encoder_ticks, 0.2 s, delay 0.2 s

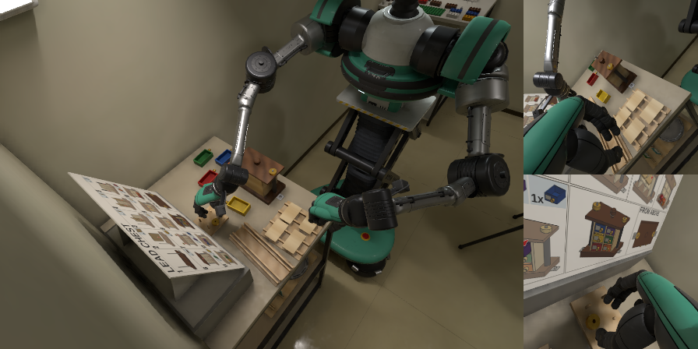R joints 86 15 -111 47 -119 71 -77, 660 -209 876, 1 1 -100, 55 -83 0, 35, tips 15 22 124, 24 72 125, 7 72 125, -10 41 66, -21 39 60. L joints 59 30 -36 78 85 -96 -69, 527 135 1019, 9 -1 -100, 21 98 0, 13, tips 15 -33 124, 24 -61 125, 7 -61 125, -10 -40 66, -21 -39 60. Torso joints 315. Base. Camera 862 297 1672, -41 -48 -78, -67 74 -9
3024,2215,783,2585,698,2859,1168,35,15,22,124,24,72,125,7,72,125,-10,41,66,-21,39,60,2716,2387,1633,2934,3019,953,1261,13,15,-33,124,24,-61,125,7,-61,125,-10,-40,66,-21,-39,60,315,0,0,2048

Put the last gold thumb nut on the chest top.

2993,2192,777,2541,690,2833,1172,35,15,21,124,24,72,125,7,73,125,-10,41,66,-21,39,59,2716,2387,1633,2934,3019,953,1261,13,15,-33,124,24,-61,125,7,-61,125,-10,-40,66,-21,-39,60,315,0,0,2048
